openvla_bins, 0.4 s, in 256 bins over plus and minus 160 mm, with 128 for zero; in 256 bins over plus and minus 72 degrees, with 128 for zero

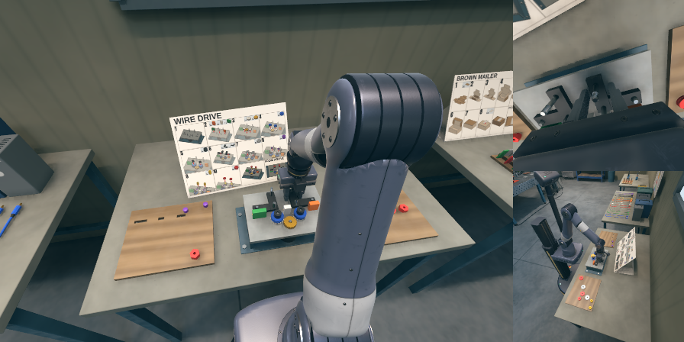R 122 84 739, 0 70 72, 99 -11 11, 37. Base. Head -10 46. Camera 677, 0 -70 -72

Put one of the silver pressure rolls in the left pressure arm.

128 123 122 128 128 128 79 128 128 128 128 128
